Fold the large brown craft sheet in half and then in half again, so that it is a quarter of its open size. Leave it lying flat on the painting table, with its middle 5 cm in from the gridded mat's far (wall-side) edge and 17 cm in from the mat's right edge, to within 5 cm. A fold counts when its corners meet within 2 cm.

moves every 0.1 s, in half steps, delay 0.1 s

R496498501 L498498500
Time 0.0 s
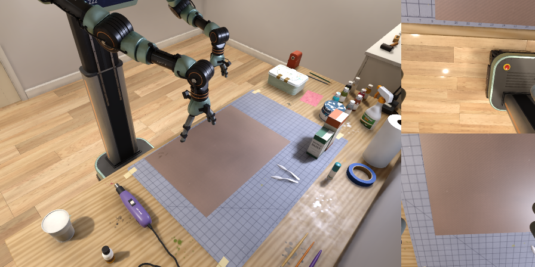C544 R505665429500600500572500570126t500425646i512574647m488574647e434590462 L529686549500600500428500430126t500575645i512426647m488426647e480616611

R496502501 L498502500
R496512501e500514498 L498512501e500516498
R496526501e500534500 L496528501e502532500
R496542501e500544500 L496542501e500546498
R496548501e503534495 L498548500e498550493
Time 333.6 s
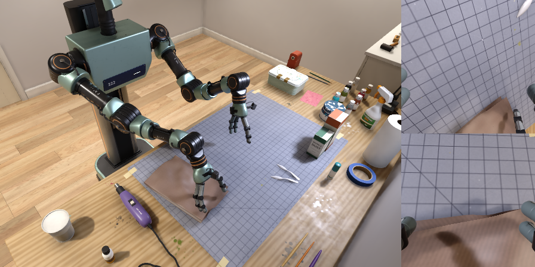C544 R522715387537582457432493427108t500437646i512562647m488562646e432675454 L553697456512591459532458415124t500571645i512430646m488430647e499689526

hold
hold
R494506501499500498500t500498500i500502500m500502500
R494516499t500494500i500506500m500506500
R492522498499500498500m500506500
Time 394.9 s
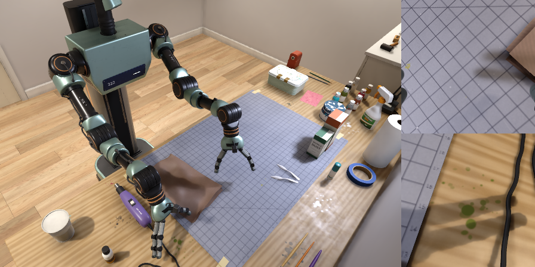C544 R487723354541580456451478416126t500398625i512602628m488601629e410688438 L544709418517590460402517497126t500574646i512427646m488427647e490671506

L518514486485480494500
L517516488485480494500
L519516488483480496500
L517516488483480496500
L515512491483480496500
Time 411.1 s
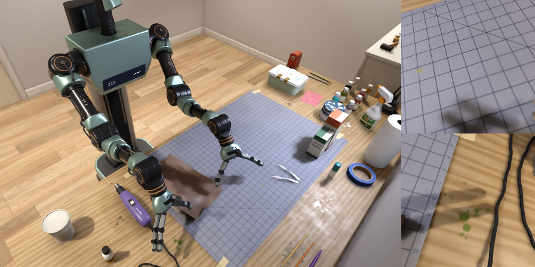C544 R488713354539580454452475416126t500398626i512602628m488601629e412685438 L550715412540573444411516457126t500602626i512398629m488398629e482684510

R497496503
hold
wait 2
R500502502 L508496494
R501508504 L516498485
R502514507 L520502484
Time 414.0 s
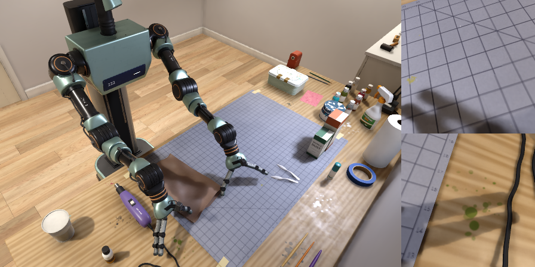C544 R488722355539580454452476416126t500398626i512602628m488601629e411687439 L556724407540573445411516457126t500602626i512398629m488398629e489674507

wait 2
R500500502
R500502502
R500502502
R497502503
R497502503
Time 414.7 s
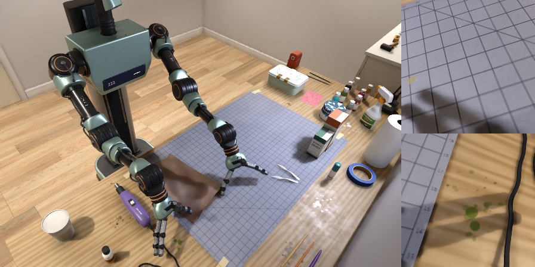C544 R489722355539580454452476416126t500398625i512602628m488601629e411687439 L556724407540573444411516457126t500602626i512398629m488398629e489674507

L497498503
hold
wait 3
R500502502t500499500 L497498505
L497500505
L497500505
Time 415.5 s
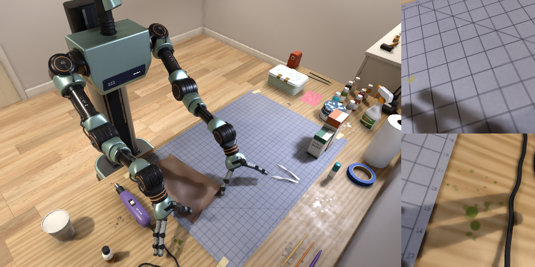C544 R488723355539580455451476416126t500397625i512602628m488601629e411687439 L556724408540573444411516457126t500602626i512398629m488398629e489674507

L495498505
Rt500501500 L494498509
L492500508
L494498509
L494496507
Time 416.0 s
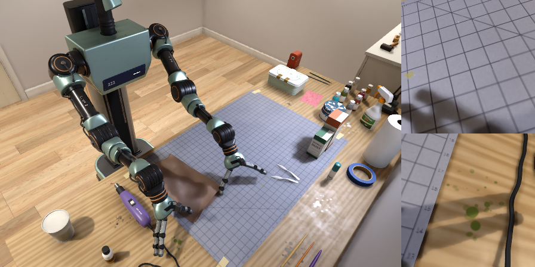C544 R489723355539580455451476416126t500398625i512602628m488601629e411687439 L555724408540573444411516457126t500602626i512398629m488398629e488677508

R498502501 L494498509
L492498506
L494498507
L495500505
L497498505
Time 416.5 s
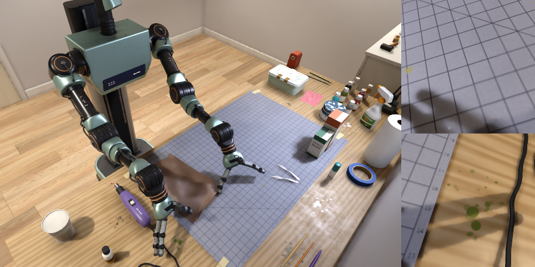C544 R489723355540580455451476416126t500398625i512602628m488601629e411687439 L554724410540573444411516457126t500602626i512398629m488398629e486680509

hold
R498504501
hold
R498502501
hold
L500498500
hold
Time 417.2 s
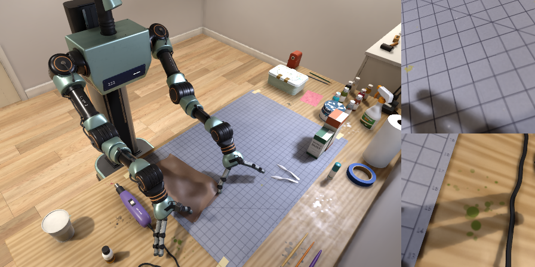C544 R489723355540580455451477416126t500398625i512602628m488601629e411687439 L553724410540573444411516457126t500602626i512398629m488398629e486681509

L500498500
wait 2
R498504501
hold
R498502501
L500500502
hold
R498504501 L499500504
L497500505
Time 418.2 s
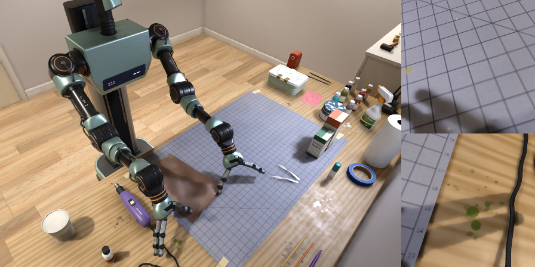C544 R489723355540580455451477416126t500398625i512602628m488601629e411687439 L554724409540573444411515457126t500602625i512398629m488398629e486680509

R498502501
L495500505
hold
R498504501 L495500505
hold
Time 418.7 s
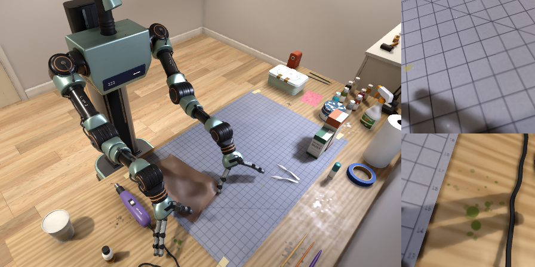C544 R489723355540580455451477416126t500398625i512602628m488601629e411687439 L553725410540573444411515457126t500602625i512398629m488398629e486681509

R498502501 L495500505
hold
Rt500500501
R498504501 L500498502500502498500
hold
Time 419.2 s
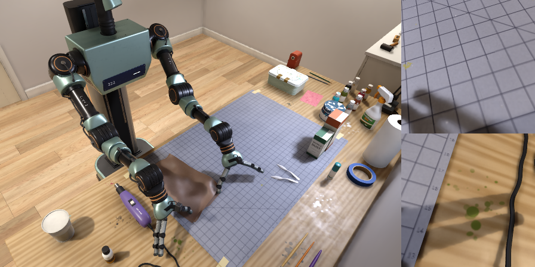C544 R488723355540580455451477416126t500398625i512602628m488601629e411687439 L553725411540573444411515456126t500602626i512398629m488398629e485682510

hold
R500502502
R500504502 L497498503
Rt500501500
L495498505t500501500
hold
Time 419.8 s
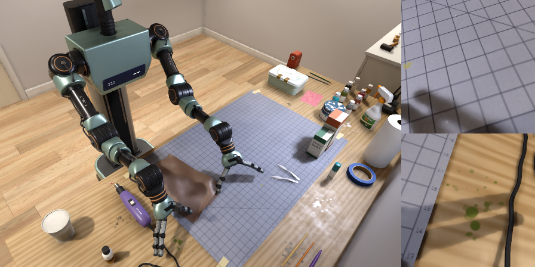C544 R488723355540580455451477416126t500397625i512602628m488601629e411687439 L552725411540573444411515457126t500602626i512398629m488398629e485683510

hold
R498502501 L497500503
hold
R498504501 L498496501
L498494501t500499500
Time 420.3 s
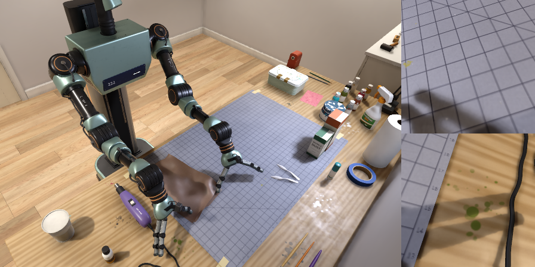C544 R488723355540580455451477416126t500398625i512602628m488601629e411687439 L552724411540573444411515457126t500603626i512398629m488398629e484684510

L500492500
L502490500
L505488497
Rt500501501 L505488497
L505484497
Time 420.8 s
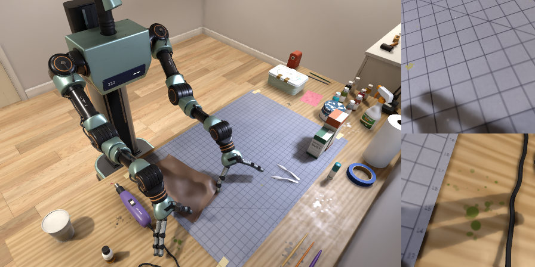C544 R488723355540580455451477416126t500398625i512602628m488601629e411687439 L552723411540573444411516457126t500602626i512398629m488398629e485683510

L505482497
L502478499
L498476500
L493474502
L490478506
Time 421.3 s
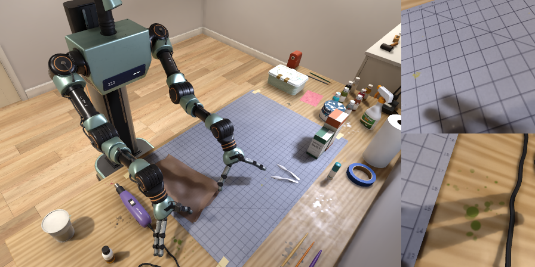C544 R488723355540580455451477416126t500398625i512602628m488601629e411687439 L553719410540573444411516457126t500602626i512398629m488398629e486680509

L487482509
L487486511
L490492508
hold
hold
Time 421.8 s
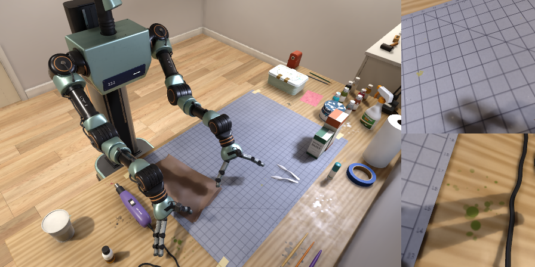C544 R488723355540580455451477416126t500398625i512602628m488601629e411687439 L551715411540573444411516457126t500602626i512398629m488398629e483683509

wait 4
R498500501
R498498501
R498496501
R500494502
R500492502
R500490502
R498490501
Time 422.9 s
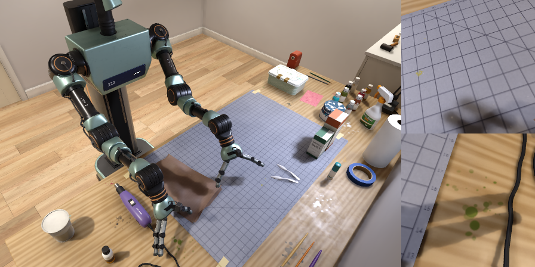C544 R488722355539580455451476416126t500398626i512602628m488601629e411687439 L551715411540573444411516457126t500602626i512398629m488398629e483683509

R498490501t500499500
R498492501
R500492502
R498490501
R498490501
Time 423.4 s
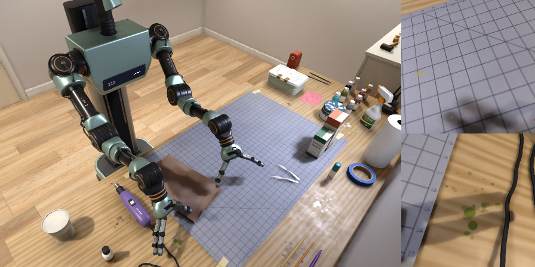C544 R488720355539580454452476416126t500397626i512602628m488601629e411687439 L551715411540573444411516457126t500602626i512398629m488398629e483683509

R498492501
R500490502
R500490502
R498490501
R498490501
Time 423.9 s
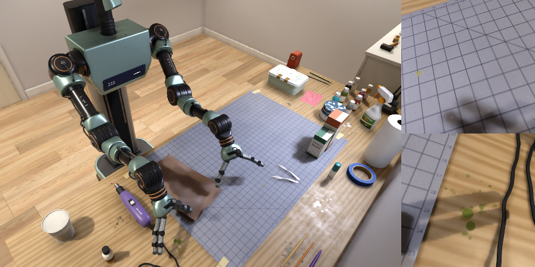C544 R488719354539580454452475416126t500397626i512602628m488601629e411687439 L551715411540573444411516457126t500602626i512398629m488398629e483683509

R498490501
R500490502
R500490502
R500488502
R498488501
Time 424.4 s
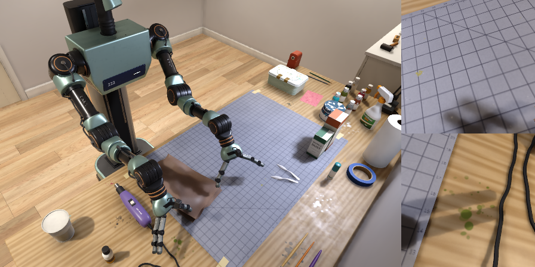C544 R488717354539580454452475416126t500397626i512602628m488601629e412686438 L551715411540573444411516457126t500602626i512398629m488398629e483683509

R498486501
R498486501
R500484502
R500482502
hold
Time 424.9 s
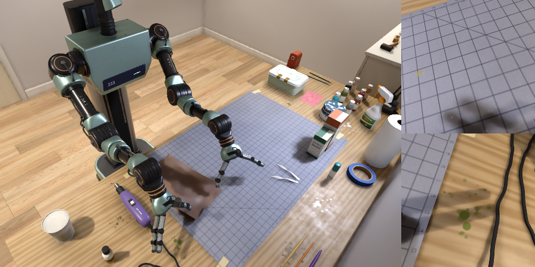C544 R488714354539580454452475416126t500397626i512602628m488601629e412686438 L551715411540573444411516457126t500602626i512398629m488398629e483683509

hold
hold
R503498511 L504500499
R510496519 L510502494
R513496522 L510508494
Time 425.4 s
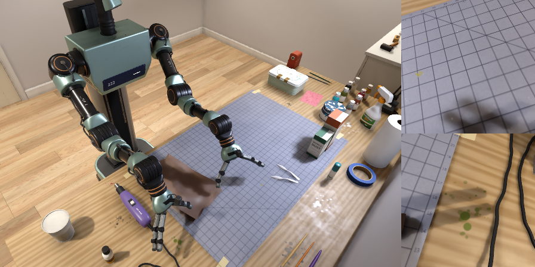C544 R488713355539580454452476416126t500397626i512602628m488601629e412685438 L551715411540573444411516457126t500602626i512398629m488398629e483683509

R514498520 L507512496
R512500519 L502518499
R512498517 L500518500
R509500515 L497518503
R506500510 L497516505
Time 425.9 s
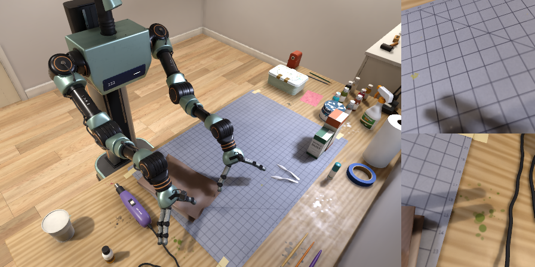C544 R492713360539580454452475416126t500397626i512602628m488601629e414686441 L553720409540573444411516457126t500602626i512398629m488398629e485680509

R502502507 L497512503
R501502504 L497510503
R499504504 L497508503
R499502504 L499508504
R500502502 L500506502
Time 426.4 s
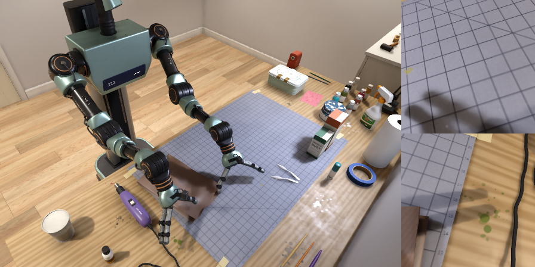C544 R493714361539580454452475416126t500397626i512602628m488601629e415687442 L553723409540573444411516457126t500602626i512398629m488398629e485681509

R500502502 L500502502
R498502501 L497500503
R498502501 L497500503
R498502501
R500502502 L500502502
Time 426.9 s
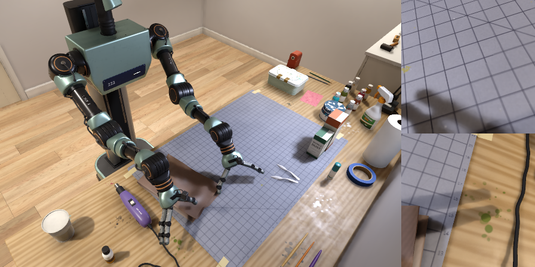C544 R493715361539580454452475416126t500397626i512602628m488601629e415687442 L553724409540573444411516457126t500602626i512398629m488398629e485681509

R500502502 Lt500501500
hold
L497500503
hold
Lt500499500
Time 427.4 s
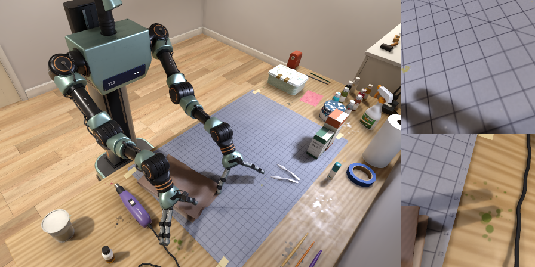C544 R493716361539580454452475416126t500397626i512602628m488601629e415687442 L553725409539573444411515457126t500603625i512398629m488398629e486681509

hold
R500496502
R505494497
R510490492
R513492489
R511496488
R508502494
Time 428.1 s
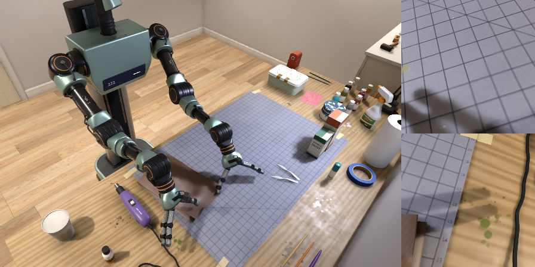C544 R495715359539580454452475416126t500397626i512602628m488601629e416684441 L552725409539573444411515457126t500602625i512398629m488398629e485681509

R503506497
R500508500
R498506500
R496506499
R496506499
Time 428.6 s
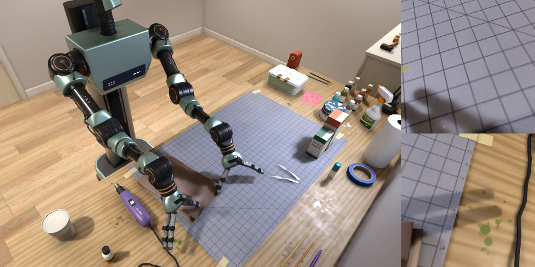C544 R496717358539580454452475416126t500397626i512602628m488601629e417682440 L552725409539573444411515457126t500602625i512398629m488398629e485681509

R495506497
R495506497
R493504496
R493502496
R493502494
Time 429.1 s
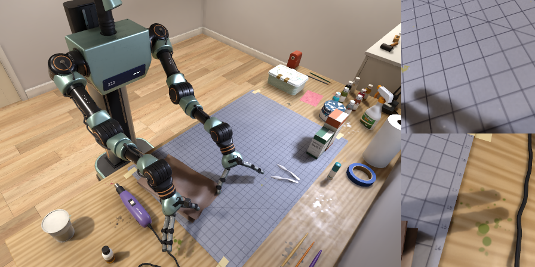C544 R495719356539580454452475416126t500397626i512602628m488601629e416683439 L552725409539573444411515457126t500602625i512398629m488398629e485681509

R491502494
R491502494
R493502496
hold
hold
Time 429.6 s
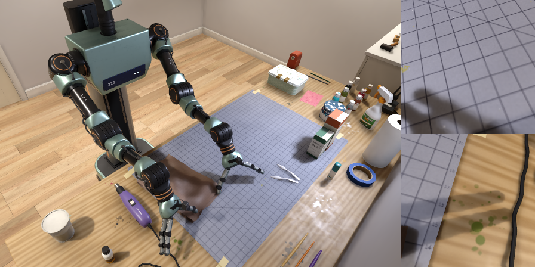C544 R493720354539580454452476416126t500397626i512602628m488601629e415683438 L552725409539573444411515457126t500602625i512398629m488398629e485681509

hold
R500502502
R500506502
R500506502
R500504502
R500504502 Lt500501500
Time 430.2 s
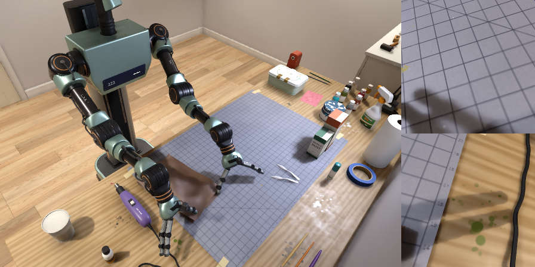C544 R493721354539580454452476416126t500397626i512602628m488601629e415683438 L552725409539573444411515457126t500602625i512398629m488398629e485681509

R498504501t500501499
hold
R498502501
R498500501 Lt500499500
R496500499
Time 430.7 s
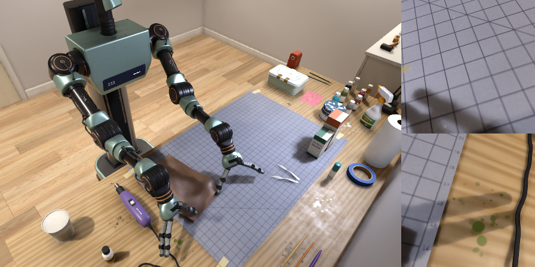C544 R493722354539580454452476416126t500399626i512602628m488601629e415683438 L553725410539573444411515457126t500603625i512398629m488398629e485681509

R494500499t500498499
R495500497
R495500497
R495498497t500499499
R495498497
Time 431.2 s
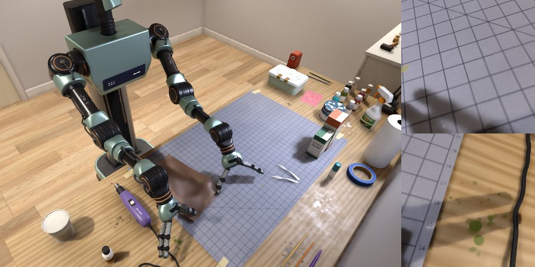C544 R493722353539580455451476416126t500398625i512602628m488601629e415682437 L552725409539573444411515457126t500602625i512398629m488398629e485681509

R495498497
R496498499498502500500
hold
hold
hold
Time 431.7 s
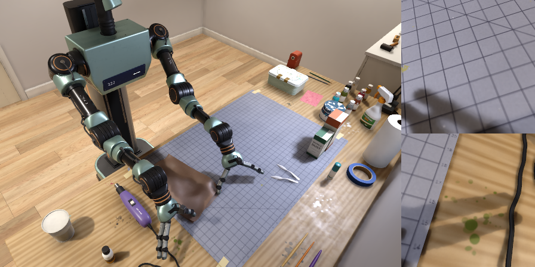C544 R492722352539580454451476416126t500398626i512602628m488601629e414683437 L552725409539573444411515457126t500602625i512398629m488398629e485681509

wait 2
R498496501
R498494501
R498492500
R498490500
R498490501
R500490502t500499499
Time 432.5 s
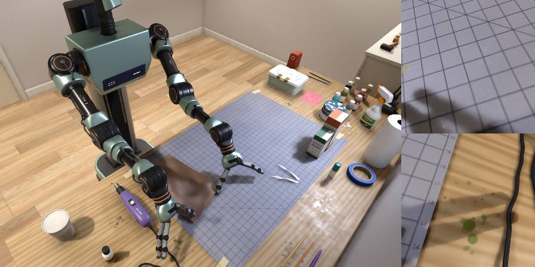C544 R491721352539580454451476417126t500398626i512602628m488601629e414683437 L552725409539573444411515457126t500602625i512398629m488398629e485681509

R500490502
R500490502
R498490501 Lt500500501
R498490500
R498490500
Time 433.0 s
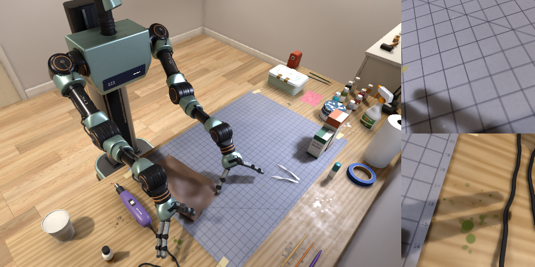C544 R491719352539580454451475417126t500398626i512602628m488601629e414682437 L552725409539573444411515457126t500602625i512398629m488398629e485681509

R498490501
R498490501
R498492501 Lt500499500
R498490501
R498490501
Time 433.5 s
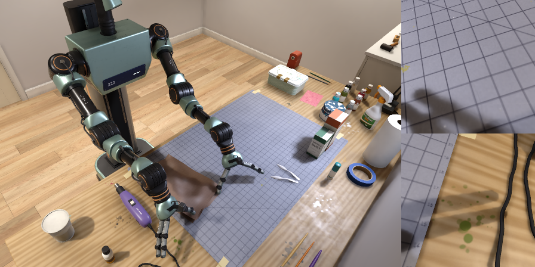C544 R491718352539580454451476417126t500398626i512602628m488601629e414682437 L553725410539573444411515457126t500602625i512398629m488398629e485681509

R498488501
R500488500
R500488502
R500486502
R497484503
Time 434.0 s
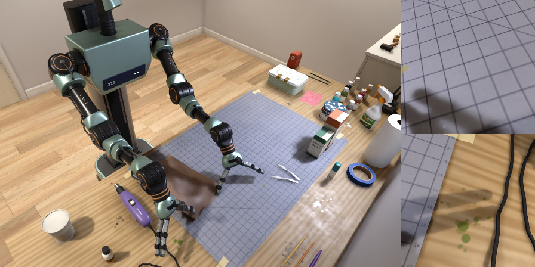C544 R491715352539580454451475417126t500398626i512602628m488601629e414681436 L552725409539573444411515457126t500602625i512398629m488398629e485681509

R497482503
R497486505 L500494502
R497486505 L500490502
R495490505 L501486502
R495492505 L501482502
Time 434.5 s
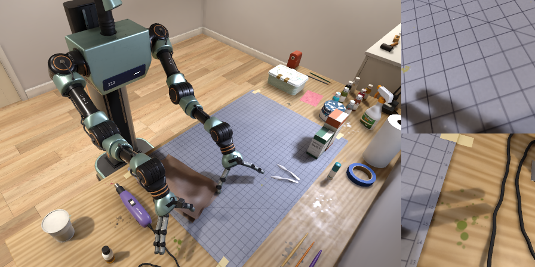C544 R490712352539580454451476417126t500398626i512602628m488601629e414681436 L553724409539573444411515457126t500602626i512398629m488398629e485681509

R495494505 L500476500
R494496507 L500472500
L497470503
R495498505 L495470505
R495498505 L492474508
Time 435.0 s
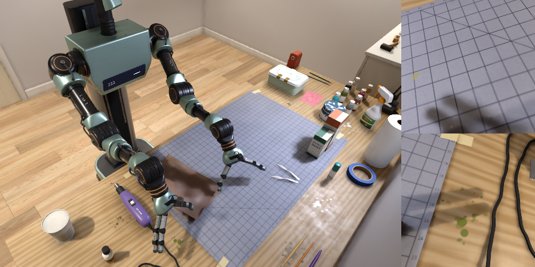C544 R490711353539580454451475417126t500398626i512602628m488601629e413683437 L553718409540573444411516457126t500602626i512398629m488398629e485680509

R495498505 L489478512
L488486514
R499498504 L489492512
L492496508
L497498505
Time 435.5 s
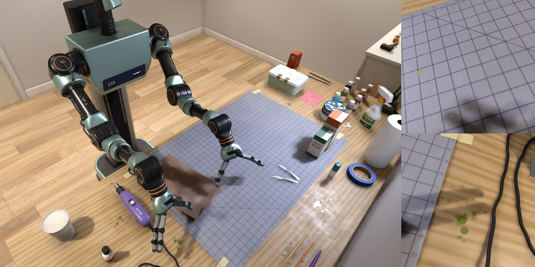C544 R489711353539580454451475417126t500398626i512602628m488601629e413684437 L550714412540573444411516457126t500602626i512398629m488398629e483684510

hold
hold
R512500511 L505500495
R526502519 L511504490
R528508519 L512510493
R521514515 L507516496
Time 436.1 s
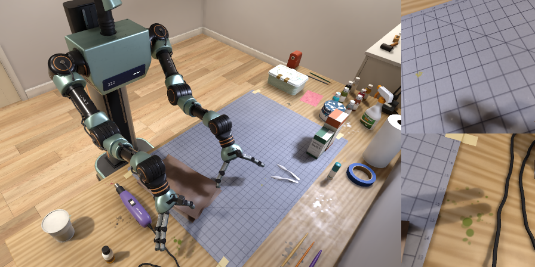C544 R492712355539580454451476417126t500398626i512602628m488601629e415683438 L551715410540573444411516457126t500602626i512398629m488398629e484682509

R512518511 L502520499
R504520507 L498520501
R499522504 L497520503
R500520502 L497518503
R500518502 L499514504
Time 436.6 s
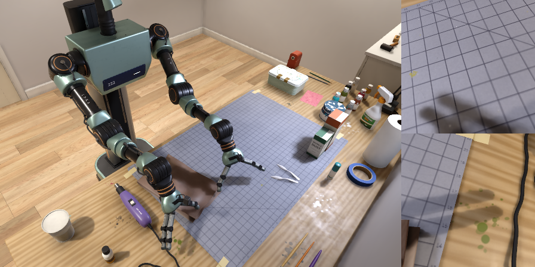C544 R495717357539580454451475417126t500398626i512602628m488601629e416683440 L552721409540573444411516457126t500602626i512398629m488398629e485681509

R500514502 L499510504
R497512503 L497506503
R497508503 L497506503
R498506501 L497504503
R500504502 L500502502
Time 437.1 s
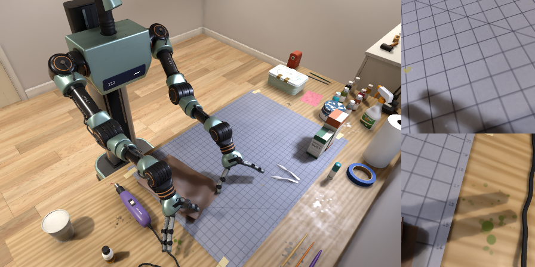C544 R495721357539580454451476417126t500398626i512602628m488601629e416684440 L552724410540573444411516457126t500602626i512398629m488398629e485682509

L500500502
R500502502
hold
hold
hold
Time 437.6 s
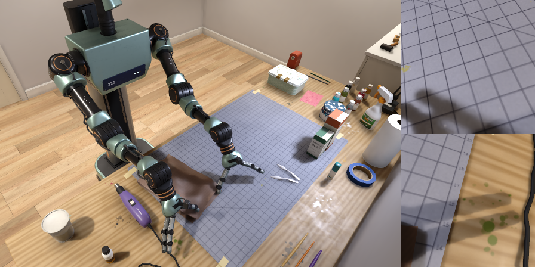C544 R495722357539580454451476416126t500398626i512602628m488601629e416684440 L552724410540573444411516457126t500602626i512398629m488398629e485681509

Lt500501500
L499500504
L499502504
L498506501
L498506501t500499500
L498508501
hold
